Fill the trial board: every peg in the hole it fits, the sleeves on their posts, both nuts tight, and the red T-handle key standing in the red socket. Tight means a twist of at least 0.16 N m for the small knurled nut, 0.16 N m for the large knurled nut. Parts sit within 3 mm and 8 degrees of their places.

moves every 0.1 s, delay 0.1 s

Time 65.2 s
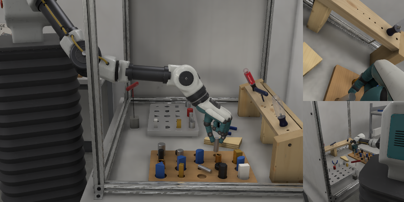C519 R549613498500600501597500475004t515533624i516558626m507545562r490542556l478542551e447554520

R498474503500498500500
R496473508500496500500
R494480516500492499500
R492490523500488499500
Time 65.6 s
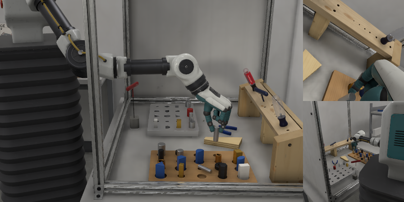C519 R548604501501600500598499481004t515533624i516558626m507545562r490542556l478542551e444554516

R491497530500484500500
R491498534500482500500
R490498536501482500500
R490498536501482500500
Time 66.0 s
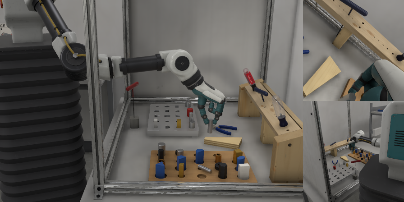C519 R544604515501600501600499506004t515533624i516558626m507545562r490542556l478542551e440557515

R491497534501482500500
R490498534501482500500
R489499534501482500500
R490499535500482500500
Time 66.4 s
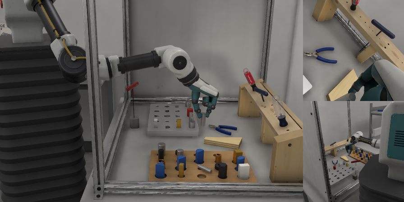C519 R541604529501600502595499532004t515533624i516558626m507545562r490542556l478542551e438559518

R490498535500482500500
R490498535501482500500
R490498535501482500500
R491498534501482500500
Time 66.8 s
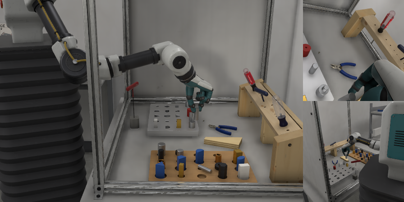C519 R537604543500600502583499555004t515533624i516558626m507545562r490542556l478542551e438561523

R491497535501482500500
R491497535500482500500
R490498536500482500500
R490498535501482499500
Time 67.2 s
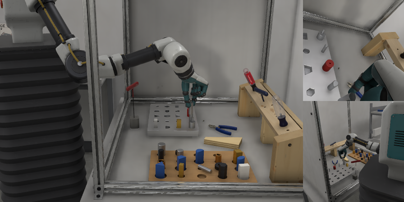C519 R534604558500600502566498575004t515533624i516558626m507545562r490542556l478542551e441563531

R490498535501482500500
R490498534500482500500
R490498534500482500500
R490499534501482500500
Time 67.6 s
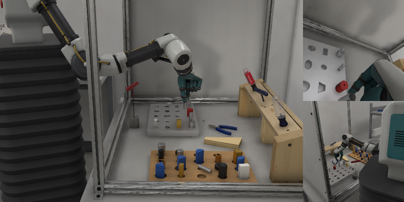C519 R530604572500600503544498590004t515533624i516558626m507545562r490542556l478542551e444564540

R490499535501482500500
R490498535500482500500
R490498533500482500500
R491499530500484500500t502513496r499501500
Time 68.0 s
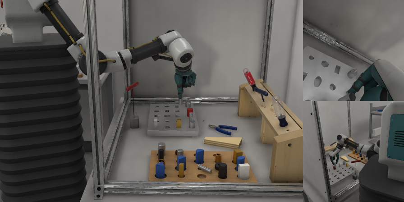C519 R527604587499600503519497598004t515533624i516558626m507545562r490542556l478542551e447563552

R493504525501487500500
R494510519501490500500
R496514511
R498515504500498499500
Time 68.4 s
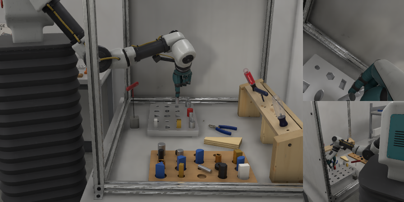C519 R524609595498600504504496600004t515533624i516558626m507545562r490543556l478542551e449562559

R499513501
R499511500
R499506501
hold
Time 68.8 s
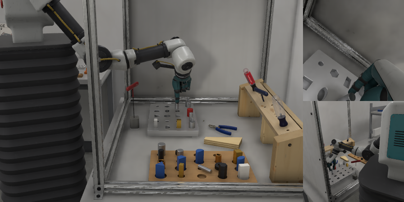C519 R525614595499600504503496600004t515533624i516558626m507545562r490543556l478542551e449562559

hold
hold
R500500500
R501501500499501500500
R500501500
